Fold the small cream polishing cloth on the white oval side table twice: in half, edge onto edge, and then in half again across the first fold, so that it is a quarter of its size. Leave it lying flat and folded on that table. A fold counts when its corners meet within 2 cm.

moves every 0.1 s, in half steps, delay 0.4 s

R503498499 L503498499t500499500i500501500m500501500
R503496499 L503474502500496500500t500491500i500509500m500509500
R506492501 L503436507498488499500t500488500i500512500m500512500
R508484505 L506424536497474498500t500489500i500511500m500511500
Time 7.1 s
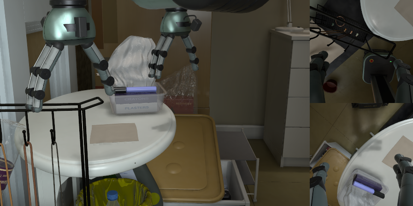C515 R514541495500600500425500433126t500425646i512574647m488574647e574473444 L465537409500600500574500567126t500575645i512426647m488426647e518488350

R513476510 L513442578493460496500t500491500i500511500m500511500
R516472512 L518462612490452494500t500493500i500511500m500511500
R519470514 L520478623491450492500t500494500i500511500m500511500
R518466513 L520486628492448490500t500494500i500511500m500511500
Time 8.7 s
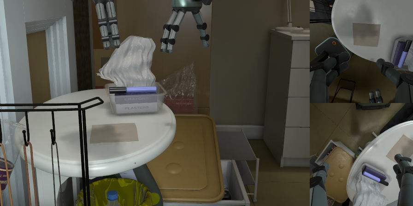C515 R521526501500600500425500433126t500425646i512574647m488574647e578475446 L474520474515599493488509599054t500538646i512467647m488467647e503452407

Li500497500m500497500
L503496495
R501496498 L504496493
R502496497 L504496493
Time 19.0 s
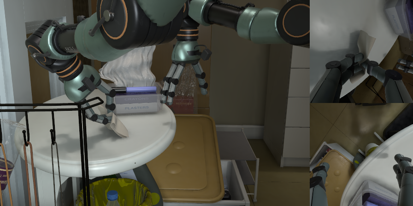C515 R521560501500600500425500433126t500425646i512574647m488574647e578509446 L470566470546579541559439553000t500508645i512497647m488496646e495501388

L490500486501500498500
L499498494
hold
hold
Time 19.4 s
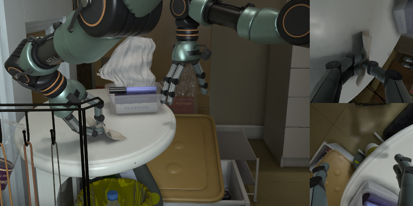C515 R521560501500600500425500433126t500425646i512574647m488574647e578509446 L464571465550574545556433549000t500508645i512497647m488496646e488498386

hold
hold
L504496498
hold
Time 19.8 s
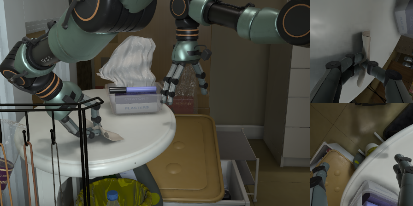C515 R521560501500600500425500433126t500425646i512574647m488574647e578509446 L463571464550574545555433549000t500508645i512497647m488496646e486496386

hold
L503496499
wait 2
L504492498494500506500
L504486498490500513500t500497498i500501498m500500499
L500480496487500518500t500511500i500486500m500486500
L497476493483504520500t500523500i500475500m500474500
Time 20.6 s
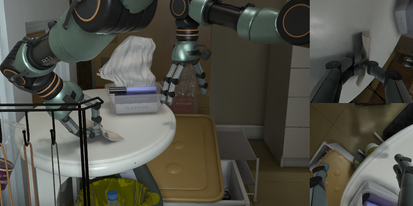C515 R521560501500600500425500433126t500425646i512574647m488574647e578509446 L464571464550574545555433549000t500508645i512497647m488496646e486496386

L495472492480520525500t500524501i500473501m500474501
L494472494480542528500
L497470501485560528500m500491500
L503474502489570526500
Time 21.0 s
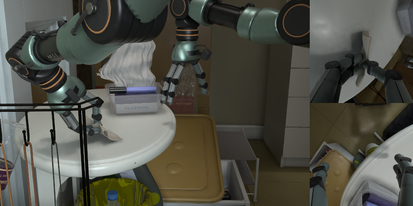C515 R521560501500600500425500433126t500425646i512574647m488574647e578509446 L463569464544581540560441554000t500509644i512495646m488494646e491501385

L508476503492574524500
L508476505497576524500
L510478504501574522500
L510478504503574521500
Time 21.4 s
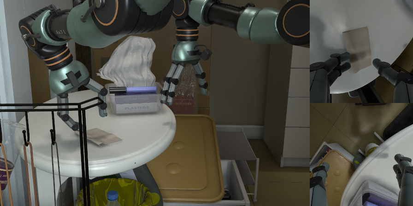C515 R521560501500600500425500433126t500425646i512574647m488574647e578509446 L462564463534592517583462539046t500532645i512469647m488470647e492496392

L511480502506574520500
L511482502508570517500
L511482502511570516500
L508482503510564514500
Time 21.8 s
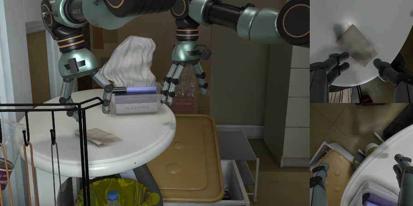C515 R521560501500600500425500433126t500425646i512574647m488574647e578509446 L463560464522598499597478488048t500533645i512468647m488468647e496491399

L506488499507540507500
hold
L501500498
hold
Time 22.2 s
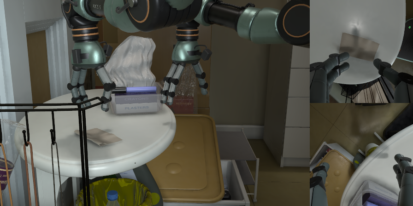C515 R521560501500600500425500433126t500425646i512574647m488574647e578509446 L464556464506600498579494438048t500533645i512468647m488468647e505497399

L502504501
L503538502501500503500
L504572505500500504500
L503576502500500504500
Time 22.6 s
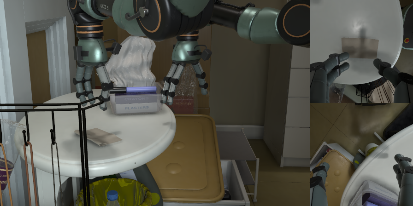C515 R521560501500600500425500433126t500425646i512574647m488574647e578509446 L465555465503600500567498425048t500533645i512468647m488468647e507499398

L501556503
L503542499
L501528498
L501514498502498501500
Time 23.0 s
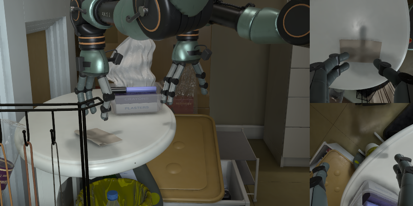C515 R521560501500600500425500433126t500425646i512574647m488574647e578509446 L465563465501600499567499425048t500533645i512468647m488468647e507498398

L502504497
L503504495500500500500
hold
Lt500496500i500504500m500504500
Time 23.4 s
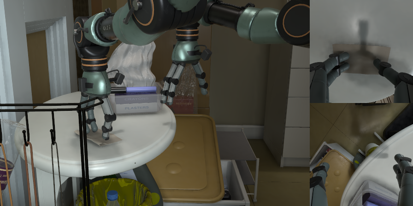C515 R521560501500600500425500433126t500425646i512574647m488574647e578509446 L465573466500600500567500425047t500533645i512469647m488468646e505496399

Lt500495500i500505500m500505500
hold
Lt500495500i500505500m500505500
Lt500495500i500505500m500505500
Li500505500
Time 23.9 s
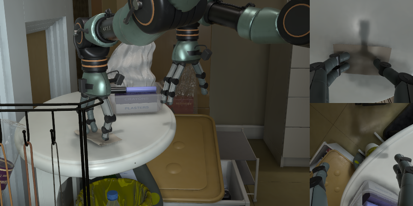C515 R521560501500600500425500433126t500425646i512574647m488574647e578509446 L465574466499600501567501426046t500533645i512469646m488469646e505496399

Lt500495500i500505500m500504500
Lt500496500i500504500m500504500
Lt500496500i500504500m500504500
Lt500496500i500504500m500504500
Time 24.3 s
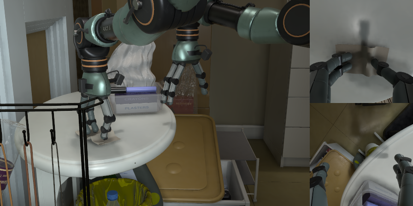C515 R521560501500600500425500433126t500425646i512574647m488574647e578509446 L465574466500600501567501426036t500527645i512474646m488474646e505496399

Lt500496500i500504500m500504500
Lt500496500i500504500m500504500
Lt500496500i500504500m500504500
Lt500496501i500504501m500504501
Lt500496501i500504501m500504501
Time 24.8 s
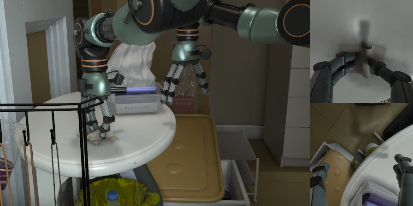C515 R521560501500600500425500433126t500425646i512574647m488574647e578509446 L465574466500600500567501426023t500521645i512481646m488481646e505496399

Lt500496500i500504500m500504500
Lt500495500i500505500m500505500
Lt500495500i500505500m500505500
Lt500496500i500505500m500505500
Lt500496500i500505500m500505500
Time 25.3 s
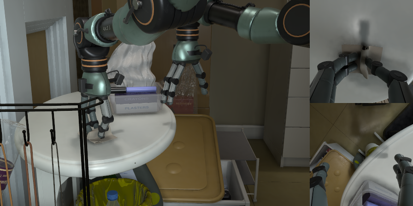C515 R521560501500600500425500433126t500425646i512574647m488574647e578509446 L465573466499600501567501426013t500516646i512486647m488485647e505496399

Lt500495500i500505500m500505500
Li500505500m500505500
Lt500497500i500506500m500506500
Lt500500499i500506500m500506500
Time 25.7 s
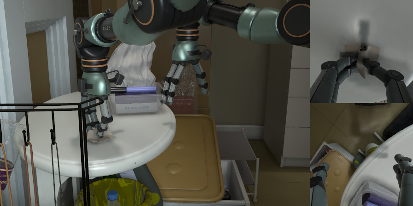C515 R521560501500600500425500433126t500425646i512574647m488574647e578509446 L465573466499600501567501426003t500511645i512491647m488490647e505496399

Lt500498499i500502499m500502499
Lt500493498i500505498m500505498
Lt500489496i500506496m500506496
L505492496497490493500t500488495i500508496m500508496
L506472499494474487500
L505458503494460482500
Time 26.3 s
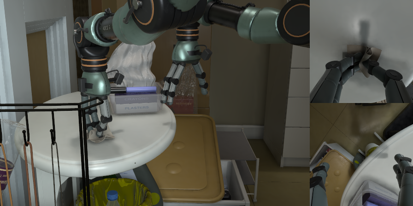C515 R521560501500600500425500433126t500425646i512574647m488574647e578509446 L465573467499600501567501426000t500511646i512495647m488495647e505496399

L507462504495452481500
L510470504498444477500
L510478504499440476500
L508484503498436473500
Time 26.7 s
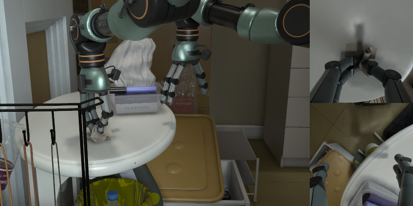C515 R521560501500600500425500433126t500425646i512574647m488574647e578509446 L465570467506600498576494435000t500508646i512495647m488495647e503494400

L508486503499436471500
L508488503499434471500
L511490502497434470500
L511492502497436470500
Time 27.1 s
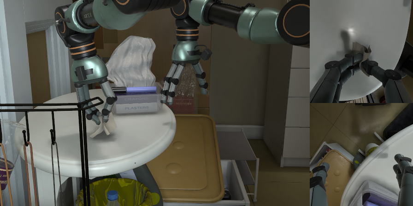C515 R521560501500600500425500433126t500425646i512574647m488574647e578509446 L467565468523597502594478472000t500508646i512495647m488496647e497489402

L511492502500438469500
L511494502504440472500
L509494501506444475500
L509494501505462484500
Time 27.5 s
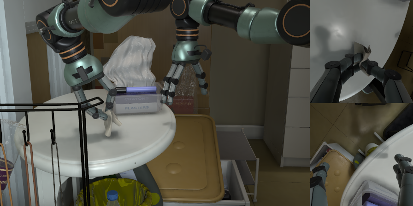C515 R521560501500600500425500433126t500425646i512574647m488574647e578509446 L469563470540590517588457520000t500508646i512495647m488496647e493490398

L506496499503482492500
hold
hold
hold
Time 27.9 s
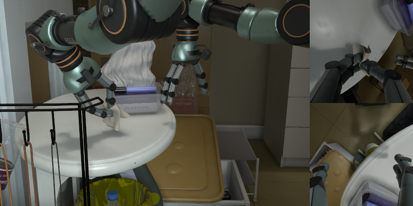C515 R521560501500600500425500433126t500425646i512574647m488574647e578509446 L471561471545581538563441551000t500508646i512495647m488496647e495500389

hold
hold
L500498500
hold
hold
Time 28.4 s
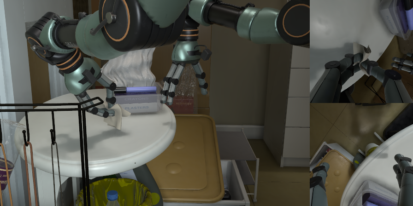C515 R521560501500600500425500433126t500425646i512574647m488574647e578509446 L471561471545580540559440553000t500508646i512495647m488496647e496502387

L499502494503500499500
L486516484509500494500
L474532474513500487500
L470536469
L471530470
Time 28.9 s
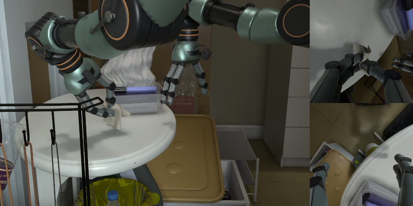C515 R521560501500600500425500433126t500425646i512574647m488574647e578509446 L471561471545580540559440553000t500508646i512495647m488496647e496502388

L475522473
L479514477
L488508485
hold
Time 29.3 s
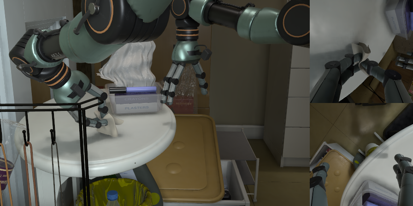C515 R521560501500600500425500433126t500425646i512574647m488574647e578509446 L466567467550574545555433549000t500508646i512495647m488496647e490499385

hold
hold
hold
hold
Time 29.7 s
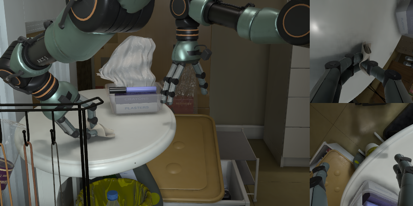C515 R521560501500600500425500433126t500425646i512574647m488574647e578509446 L461571463550574545555433549000t500508646i512495647m488496647e485496386

L504496498
hold
L504496498
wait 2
L503492499495500504500t500491496i500507497m500506497
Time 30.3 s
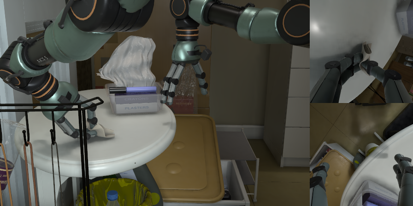C515 R521560501500600500425500433126t500425646i512574647m488574647e578509446 L461571463550574545556433549000t500508646i512495647m488496647e485496385

L503486499492500509500t500500498i500498499m500497499
L502482497489500514500t500515500i500483500m500482500
L500480493485500517500t500524500i500475500m500474500
L495474490481500519500t500523501i500475501m500476501
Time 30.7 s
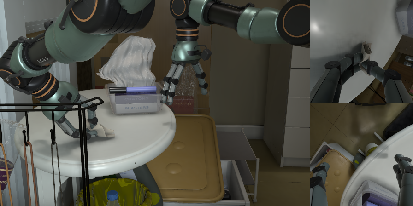C515 R521560501500600500425500433126t500425646i512574647m488574647e578509446 L462571462550575544556434550000t500508646i512495647m488496647e485496385

L491466485480500521500i500484500
L494448480481500523500
L498428477481500523500
L502418478480500521500
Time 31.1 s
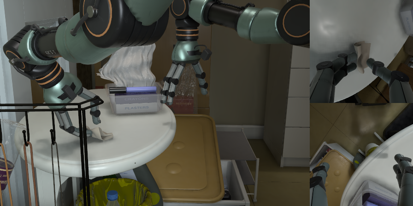C515 R521560501500600500425500433126t500425646i512574647m488574647e578509446 L461568462541584536562445556028t500524646i512479647m488479647e490501384

L503420480482500517500
L503448488489500510500
hold
hold
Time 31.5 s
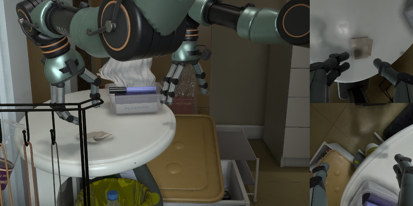C515 R521560501500600500425500433126t500425646i512574647m488574647e578509446 L459556457525594524570465563047t500533646i512468647m488469647e496505383

L500498500
hold
hold
hold
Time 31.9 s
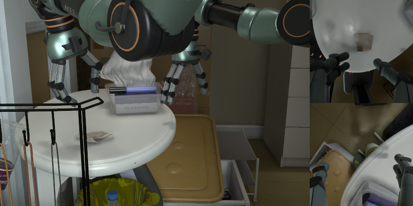C515 R521560501500600500425500433126t500425646i512574647m488574647e578509446 L459547455519597517572474565048t500533646i512468647m488469647e499505385

L500498500
hold
hold
hold
L506508506497502505500t500491500i500509500m500509500
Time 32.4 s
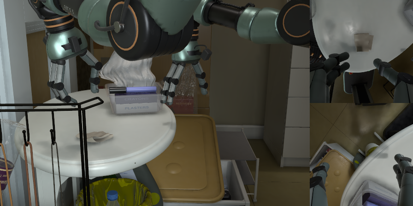C515 R521560501500600500425500433126t500425646i512574647m488574647e578509446 L459547455520597517572474565048t500533646i512468647m488469647e499505385

L508516514494504510500t500487500i500512500m500512500
L512520519491506511500t500487500i500512500m500513500
L513522520490506513500t500487500i500513500m500513500
L514524523490506513500t500494500i500506500m500505500
L513524525490506513500t500495499i500504499m500504499
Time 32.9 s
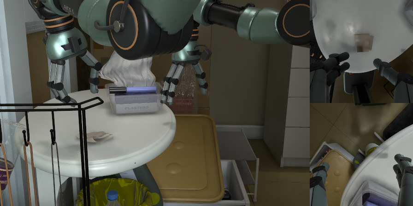C515 R521560501500600500425500433126t500425646i512574647m488574647e578509446 L459548455519597516572475565045t500532646i512469647m488470647e499505386

L511526523489506514500t500496500i500504500m500504500
L514526523491506515500t500497499i500502499m500502499
L514526523491506515500t500495498i500504499m500504499
L514526523489506514500t500499500i500501500m500501500
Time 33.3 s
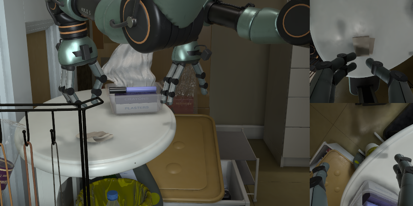C515 R521560501500600500425500433126t500425646i512574647m488574647e578509446 L461554460511599508577486563015t500516646i512483647m488484647e503502392

L511524523488506511500t500497499i500502499m500503499
L511524521491506511500t500500501i500502501m500501501
L510522518494504513500t500499500i500501500m500501500
L512518515497504512500t500497499i500503499m500503499
